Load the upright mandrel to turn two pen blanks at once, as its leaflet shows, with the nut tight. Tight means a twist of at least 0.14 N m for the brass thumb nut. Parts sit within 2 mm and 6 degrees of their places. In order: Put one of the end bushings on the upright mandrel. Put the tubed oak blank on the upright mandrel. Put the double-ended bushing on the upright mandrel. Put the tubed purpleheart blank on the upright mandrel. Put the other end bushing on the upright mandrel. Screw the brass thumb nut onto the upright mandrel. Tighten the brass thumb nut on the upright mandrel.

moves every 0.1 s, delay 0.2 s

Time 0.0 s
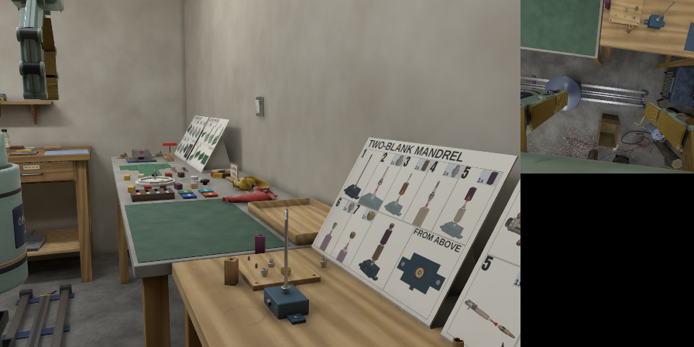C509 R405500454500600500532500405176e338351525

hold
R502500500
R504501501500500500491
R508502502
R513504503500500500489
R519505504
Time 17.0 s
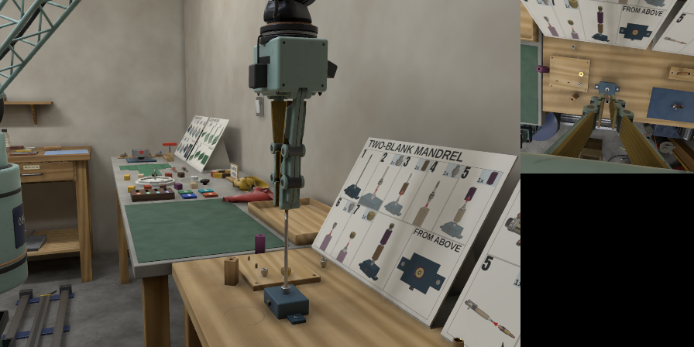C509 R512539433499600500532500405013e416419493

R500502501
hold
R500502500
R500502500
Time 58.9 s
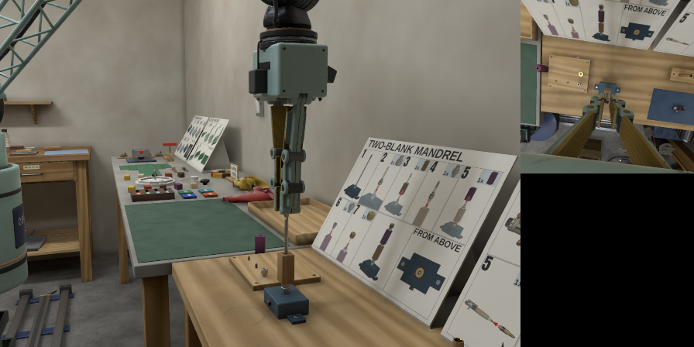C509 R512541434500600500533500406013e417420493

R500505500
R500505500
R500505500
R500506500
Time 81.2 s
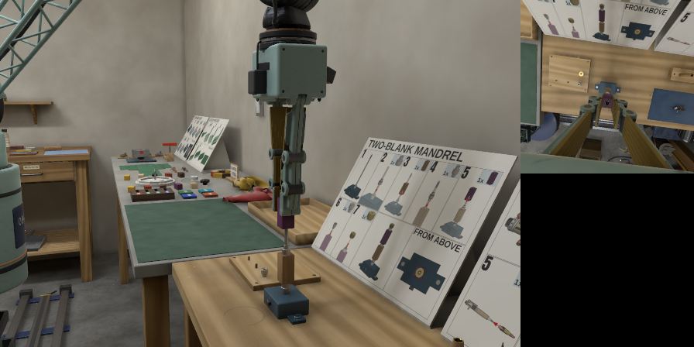C509 R512541434500600500533501406022e417420493

R500505501
R500506501
R500506501
R500506500
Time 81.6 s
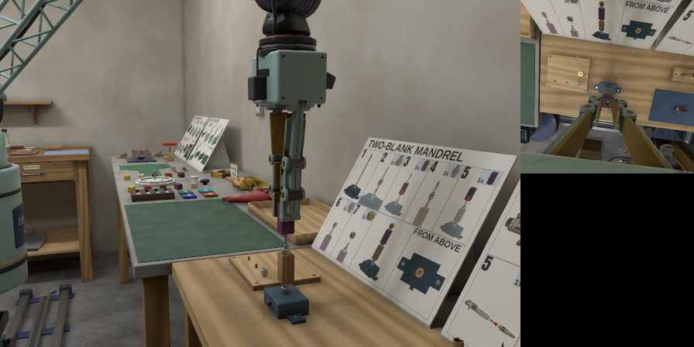C509 R512544434500600500533500406022e417420493

R500507501
R500506501
R500504500
hold
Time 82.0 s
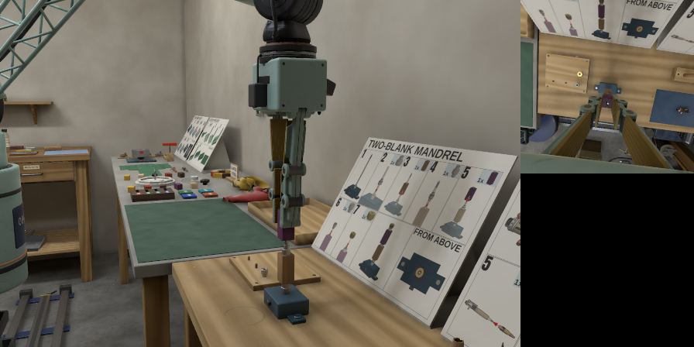C509 R512546434500600500533500406022e418422493

hold
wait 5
R500501500
hold
R500501499
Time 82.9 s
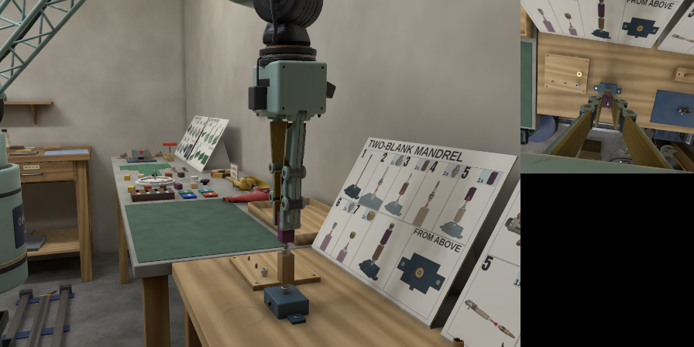C509 R512547434500600500533500406022e418422492

R500501499
R500502500
hold
R500501500
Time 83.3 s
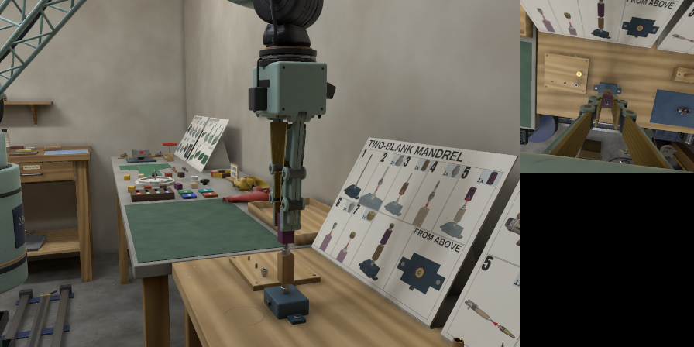C509 R512547434500600500533501406022e418422492

R500501500
R500502500
hold
R500501500
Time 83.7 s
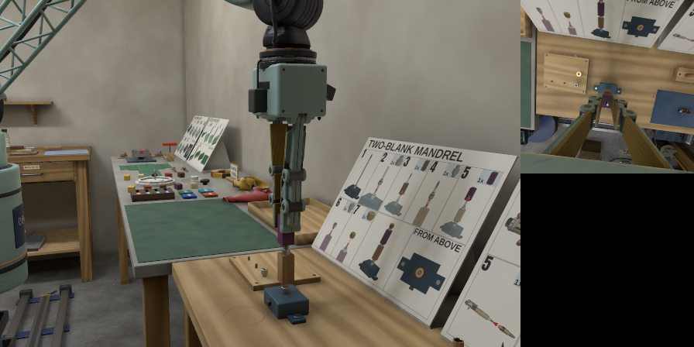C509 R512548434500600500533501406022e418422492

R500501500
R500502500
hold
R500502500
R499502500
